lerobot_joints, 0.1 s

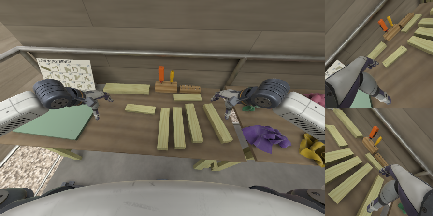R joints 30 74 -31 130 59 -68 34, 466 -290 250, 0 0 -100, 97 26 0, 96, tips 15 -12 123, 21 106 124, 4 107 125, -12 107 122, -28 105 102. L joints 41 79 -44 130 61 -63 37, 462 291 251, 0 0 -100, -97 26 0, 96, tips 15 12 123, 21 -106 124, 4 -106 125, -13 -107 122, -28 -104 102. Torso joints 739. Base. Head 0 52. Camera 126 -2 683, 62 0 -79, 0 -100 0
{"right_j1.pos": 30.4, "right_j2.pos": 74.0, "right_j3.pos": -31.0, "right_j4.pos": 129.7, "right_j5.pos": 59.2, "right_j6.pos": -67.7, "right_j7.pos": 34.5, "right_grip.pos": 100, "right_thumb_x.pos": 14.6, "right_thumb_y.pos": -12.3, "right_thumb_z.pos": 122.9, "right_index_x.pos": 21.0, "right_index_y.pos": 105.7, "right_index_z.pos": 123.9, "right_middle_x.pos": 4.0, "right_middle_y.pos": 106.6, "right_middle_z.pos": 125.5, "right_ring_x.pos": -12.3, "right_ring_y.pos": 106.7, "right_ring_z.pos": 121.7, "right_little_x.pos": -27.8, "right_little_y.pos": 105.0, "right_little_z.pos": 101.8, "left_j1.pos": 40.9, "left_j2.pos": 78.6, "left_j3.pos": -43.7, "left_j4.pos": 130.2, "left_j5.pos": 60.5, "left_j6.pos": -63.2, "left_j7.pos": 37.2, "left_grip.pos": 100, "left_thumb_x.pos": 15.1, "left_thumb_y.pos": 12.0, "left_thumb_z.pos": 123.1, "left_index_x.pos": 21.1, "left_index_y.pos": -105.7, "left_index_z.pos": 124.2, "left_middle_x.pos": 4.0, "left_middle_y.pos": -106.2, "left_middle_z.pos": 125.3, "left_ring_x.pos": -12.5, "left_ring_y.pos": -106.9, "left_ring_z.pos": 121.5, "left_little_x.pos": -28.1, "left_little_y.pos": -104.4, "left_little_z.pos": 102.2, "t1.pos": 738.9, "forward.pos": 0.0, "left.pos": 0.0, "turn_left.pos": 0.0, "pan.pos": 0.0, "tilt.pos": 52.0}

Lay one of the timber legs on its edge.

{"right_j1.pos": 30.7, "right_j2.pos": 73.6, "right_j3.pos": -31.1, "right_j4.pos": 129.7, "right_j5.pos": 59.0, "right_j6.pos": -68.2, "right_j7.pos": 34.4, "right_grip.pos": 100, "right_thumb_x.pos": 14.6, "right_thumb_y.pos": -12.5, "right_thumb_z.pos": 123.1, "right_index_x.pos": 21.1, "right_index_y.pos": 105.7, "right_index_z.pos": 123.8, "right_middle_x.pos": 4.1, "right_middle_y.pos": 106.4, "right_middle_z.pos": 125.5, "right_ring_x.pos": -12.3, "right_ring_y.pos": 106.5, "right_ring_z.pos": 121.8, "right_little_x.pos": -27.8, "right_little_y.pos": 105.2, "right_little_z.pos": 101.9, "left_j1.pos": 40.8, "left_j2.pos": 78.7, "left_j3.pos": -43.7, "left_j4.pos": 130.0, "left_j5.pos": 60.6, "left_j6.pos": -62.8, "left_j7.pos": 37.1, "left_grip.pos": 100, "left_thumb_x.pos": 15.1, "left_thumb_y.pos": 12.0, "left_thumb_z.pos": 123.1, "left_index_x.pos": 21.1, "left_index_y.pos": -105.7, "left_index_z.pos": 124.2, "left_middle_x.pos": 4.0, "left_middle_y.pos": -106.2, "left_middle_z.pos": 125.3, "left_ring_x.pos": -12.5, "left_ring_y.pos": -106.9, "left_ring_z.pos": 121.5, "left_little_x.pos": -28.1, "left_little_y.pos": -104.4, "left_little_z.pos": 102.2, "t1.pos": 738.9, "forward.pos": -3.3, "left.pos": -53.3, "turn_left.pos": -2.3, "pan.pos": -0.2, "tilt.pos": 52.0}
